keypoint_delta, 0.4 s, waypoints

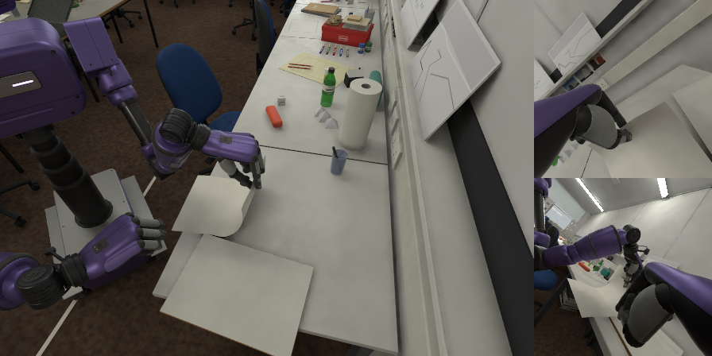R -362 871 553, 51 73 45, 55 -68 48, 0, tips 37 77 141, 30 84 218, 11 76 130, -17 70 116, -39 68 105. L -47 816 732, 34 94 -2, -94 34 5, 0, tips 25 -67 219, 29 -91 220, 11 -79 109, -17 -75 98, -39 -73 89. Camera 977, 0 73 68, 100 0 0

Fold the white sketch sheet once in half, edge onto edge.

R543539543502502494502502493t500500500i500500500m500500500r500499500l500500500 L500501500495502500504499500t502488496i502510497m500500500r499501500l501501501
